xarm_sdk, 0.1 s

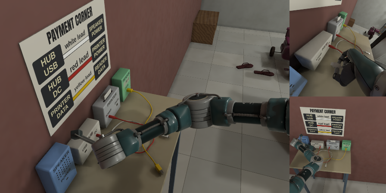R 638 -26 34, 34 5 -94, 12 -99 0, 4, tips 18 33 106, 19 59 107, 6 45 63, -10 42 56, -22 41 51. Base. Camera 286 395 702, 34 -72 -61, -90 -43 0
arm.set_servo_cartesian([637.9, -26.2, 34.3, -179.8, -20.1, 7.1])
arm.set_gripper_position(33)
arm.move_thumb(18.0, 33.3, 106.0)
arm.move_index(18.8, 58.7, 107.5)
arm.move_middle(6.4, 45.3, 62.7)
arm.move_ring(-10.0, 42.0, 56.2)
arm.move_little(-21.8, 41.5, 50.7)
base.move(0.0, 0.0, 0.0)

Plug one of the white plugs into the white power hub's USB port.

arm.set_servo_cartesian([641.2, -25.5, 30.7, -180.2, -20.1, 7.0])
arm.set_gripper_position(0)
arm.move_thumb(20.1, 51.6, 95.2)
arm.move_index(22.4, 38.8, 94.4)
arm.move_middle(6.5, 45.3, 62.7)
arm.move_ring(-10.5, 41.5, 56.9)
arm.move_little(-21.5, 41.5, 50.6)
